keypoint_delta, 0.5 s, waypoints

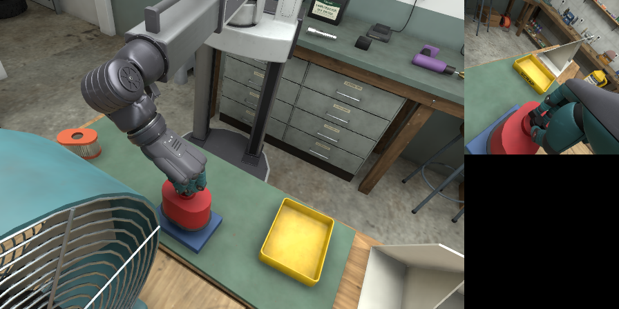R -34 456 352, 0 100 0, 96 0 -28, 12, tips 15 35 121, 24 64 123, 5 59 123, -8 28 64, -17 30 56. Camera 610, 9 71 70, 99 -13 0

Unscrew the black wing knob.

R500500500469500510531500491t500482501i500515500m501519500r499501510l500501509
